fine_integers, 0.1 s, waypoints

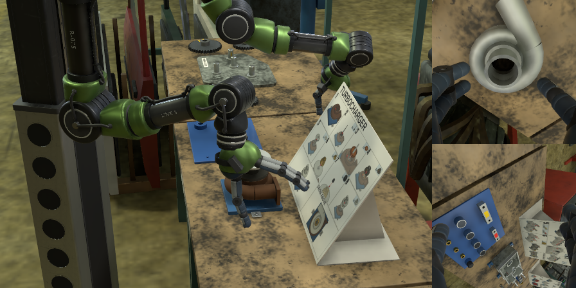R 484 -293 221, 65 -9 -76, 76 15 63, 126, tips 0 -75 146, 12 74 147, -12 74 147. L 547 383 97, 0 0 -100, -85 52 0, 78, tips 0 48 146, 12 -47 147, -12 -47 147. Base. Camera 676 -1517 1028, -22 85 -48, 97 23 -2
48420,-29287,22095,16574,18721,5101,12610,0,-7487,14558,1151,7367,14672,-1152,7367,14672,54725,38329,9662,-15376,27396,19,7794,0,4804,14585,1151,-4707,14694,-1151,-4693,14678,0,0,0

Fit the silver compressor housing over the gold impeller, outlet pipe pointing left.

48373,-29290,22106,16626,18702,5111,12610,0,-7483,14560,1151,7360,14675,-1152,7360,14675,54814,38214,8287,-15374,27402,11,7790,0,4830,14584,1151,-4773,14687,-1151,-4659,14673,0,-9,-2
